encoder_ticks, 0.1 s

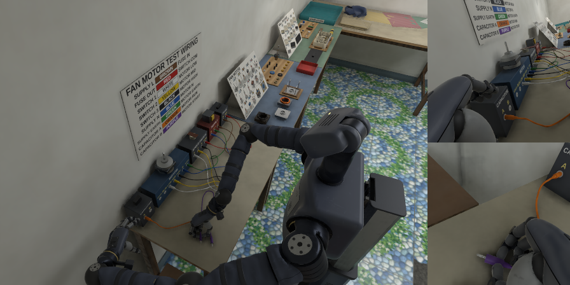R joints 70 19 -114 98 -159 35 -76, 442 88 -4, -19 38 -91, 92 40 -2, 1, tips 18 34 106, 19 56 108, 7 45 65, -10 42 58, -21 41 52. L joints 64 31 -55 29 132 -85 -74, 639 240 152, -16 -58 -80, -44 76 -47, 96, tips 15 12 123, 21 -106 124, 4 -106 125, -13 -107 122, -28 -104 102. Torso joints 730. Camera 188 613 1166, 25 -67 -70, -93 -36 1
2842,2263,749,3162,241,2452,1184,1,18,34,106,19,56,108,7,45,65,-10,42,58,-21,41,52,2779,2406,1418,2379,3545,1083,1202,96,15,12,123,21,-106,124,4,-106,125,-13,-107,122,-28,-104,102,730

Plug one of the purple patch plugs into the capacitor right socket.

2841,2262,748,3160,242,2451,1184,0,18,38,104,20,52,106,7,45,64,-10,43,56,-21,41,51,2780,2405,1417,2376,3544,1082,1201,96,15,12,123,21,-106,124,4,-106,125,-13,-107,122,-28,-104,102,730
